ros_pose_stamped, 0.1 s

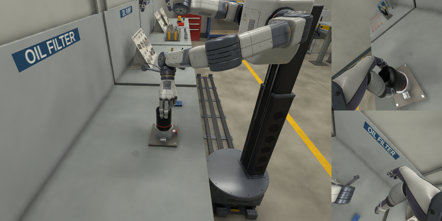R 557 6 534, 0 0 -100, 100 0 0, 96, tips 15 -12 123, 21 106 124, 4 106 125, -13 107 122, -28 104 102. L 544 205 142, 2 0 -100, -9 -100 0, 63, tips 16 -7 124, 24 -86 126, 6 -85 125, -10 -43 56, -22 -42 51. Base. Camera 599 944 618, -7 -84 -54, -100 9 -1
right_pose: {position: {x: 0.5567, y: 0.0064, z: 0.5337}, orientation: {x: -0.707, y: -0.707, z: 0.000, w: 0.000}}
right_gripper: {position: 0.0960}
right_thumb: {thumb_x: 0.0150, thumb_y: -0.0119, thumb_z: 0.1231}
right_index: {index_x: 0.0211, index_y: 0.1056, index_z: 0.1242}
right_middle: {middle_x: 0.0040, middle_y: 0.1062, middle_z: 0.1253}
right_ring: {ring_x: -0.0125, ring_y: 0.1067, ring_z: 0.1216}
right_little: {little_x: -0.0281, little_y: 0.1044, little_z: 0.1022}
left_pose: {position: {x: 0.5444, y: 0.2053, z: 0.1422}, orientation: {x: 0.999, y: -0.044, z: 0.009, w: 0.001}}
left_gripper: {position: 0.0635}
left_thumb: {thumb_x: 0.0159, thumb_y: -0.0070, thumb_z: 0.1244}
left_index: {index_x: 0.0237, index_y: -0.0856, index_z: 0.1257}
left_middle: {middle_x: 0.0061, middle_y: -0.0854, middle_z: 0.1255}
left_ring: {ring_x: -0.0101, ring_y: -0.0428, ring_z: 0.0559}
left_little: {little_x: -0.0220, little_y: -0.0421, little_z: 0.0507}
base: {forward: 0.0000, left: 0.0000, turn_left: 0.000}

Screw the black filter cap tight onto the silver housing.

right_pose: {position: {x: 0.5566, y: 0.0062, z: 0.5337}, orientation: {x: -0.707, y: -0.707, z: 0.000, w: 0.000}}
left_pose: {position: {x: 0.5454, y: 0.2052, z: 0.1417}, orientation: {x: 0.999, y: -0.044, z: 0.009, w: 0.002}}
left_gripper: {position: 0.0485}
left_thumb: {thumb_x: 0.0162, thumb_y: -0.0259, thumb_z: 0.1226}
left_index: {index_x: 0.0229, index_y: -0.0762, index_z: 0.1255}
left_middle: {middle_x: 0.0061, middle_y: -0.0763, middle_z: 0.1243}
left_ring: {ring_x: -0.0102, ring_y: -0.0430, ring_z: 0.0558}
left_little: {little_x: -0.0215, little_y: -0.0417, little_z: 0.0510}
base: {forward: 0.0000, left: -0.0002, turn_left: 0.000}
